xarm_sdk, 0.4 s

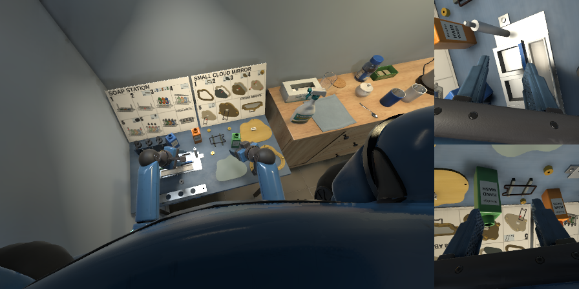R 424 -204 132, 61 19 -77, -30 96 0, 66. L 455 72 106, 29 -44 -85, -79 40 -47, 47. Base. Camera 91 -15 902, 44 -11 -89, -24 -97 0
right.set_servo_cartesian([424.3, -204.2, 131.5, 180.0, 39.9, -162.9])
right.set_gripper_position(597)
left.set_servo_cartesian([454.7, 72.3, 106.3, -150.9, -13.3, -124.0])
left.set_gripper_position(421)
base.move(0.0, 0.0, 0.0)

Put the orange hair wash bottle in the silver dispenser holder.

right.set_servo_cartesian([424.4, -204.2, 131.5, 180.0, 39.9, -162.9])
left.set_servo_cartesian([506.6, 16.2, 138.4, -150.7, 18.2, -143.4])
left.set_gripper_position(581)
